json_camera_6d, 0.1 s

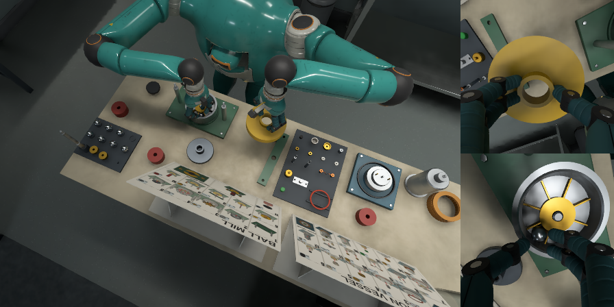R -111 -151 950, -1 34 94, 72 -66 24, 21, tips 0 -18 144, 12 22 147, -12 19 146. L 114 -109 819, 0 34 94, -60 -75 27, 37, tips 0 27 145, 12 -27 146, -12 -27 146. Base. Camera 917, 0 -34 -94
{"right": {"position": [-0.111, -0.151, 0.950], "rotation": [-0.699, -0.675, 0.238, 0.715, -0.656, 0.239], "gripper": 0.021, "thumb": [0.000, -0.018, 0.144], "index": [0.012, 0.022, 0.147], "middle": [-0.012, 0.019, 0.146]}, "left": {"position": [0.114, -0.109, 0.819], "rotation": [-0.799, 0.565, -0.207, -0.602, -0.750, 0.274], "gripper": 0.037, "thumb": [0.000, 0.027, 0.145], "index": [0.012, -0.027, 0.146], "middle": [-0.012, -0.027, 0.146]}, "base": [0.000, 0.000, 0.000]}

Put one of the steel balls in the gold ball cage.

{"right": {"position": [-0.111, -0.150, 0.951], "rotation": [-0.698, -0.675, 0.238, 0.716, -0.656, 0.238], "gripper": 0.034, "thumb": [0.000, -0.027, 0.145], "index": [0.012, 0.025, 0.147], "middle": [-0.012, 0.023, 0.146]}, "left": {"position": [0.114, -0.109, 0.818], "rotation": [-0.799, 0.565, -0.207, -0.602, -0.750, 0.274], "gripper": 0.022, "thumb": [0.000, 0.003, 0.136], "index": [0.012, -0.008, 0.140], "middle": [-0.012, -0.008, 0.140]}, "base": [0.000, 0.000, 0.000]}
